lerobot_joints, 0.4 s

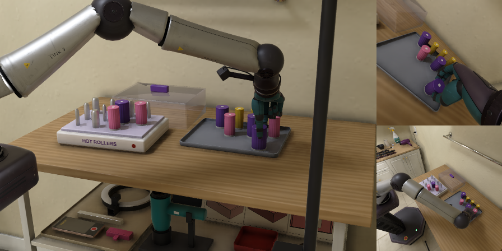R joints 50 63 -21 48 58 65 -86, 506 -520 56, 0 0 -100, 100 9 0, 31, tips 15 23 124, 24 69 125, 6 68 125, -10 40 59, -21 40 53. Torso joints 595. Base. Camera -653 -699 488, 90 29 -34, 30 -95 -2
{"j1.pos": 50.4, "j2.pos": 62.7, "j3.pos": -20.5, "j4.pos": 47.6, "j5.pos": 58.3, "j6.pos": 64.8, "j7.pos": -86.3, "grip.pos": 32, "thumb_x.pos": 14.7, "thumb_y.pos": 22.9, "thumb_z.pos": 124.2, "index_x.pos": 24.0, "index_y.pos": 69.3, "index_z.pos": 125.2, "middle_x.pos": 6.4, "middle_y.pos": 67.9, "middle_z.pos": 124.9, "ring_x.pos": -9.5, "ring_y.pos": 40.0, "ring_z.pos": 58.8, "little_x.pos": -21.0, "little_y.pos": 39.7, "little_z.pos": 53.2, "t1.pos": 595.2, "forward.pos": 0.0, "left.pos": 0.0, "turn_left.pos": 0.0}

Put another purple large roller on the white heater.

{"j1.pos": 49.8, "j2.pos": 58.9, "j3.pos": -21.1, "j4.pos": 48.4, "j5.pos": 56.9, "j6.pos": 67.0, "j7.pos": -84.0, "grip.pos": 16, "thumb_x.pos": 16.8, "thumb_y.pos": 38.5, "thumb_z.pos": 120.7, "index_x.pos": 23.0, "index_y.pos": 60.3, "index_z.pos": 123.2, "middle_x.pos": 6.3, "middle_y.pos": 62.2, "middle_z.pos": 123.1, "ring_x.pos": -10.5, "ring_y.pos": 41.4, "ring_z.pos": 56.8, "little_x.pos": -21.0, "little_y.pos": 40.8, "little_z.pos": 51.6, "t1.pos": 595.3, "forward.pos": -0.1, "left.pos": 0.1, "turn_left.pos": 0.0}
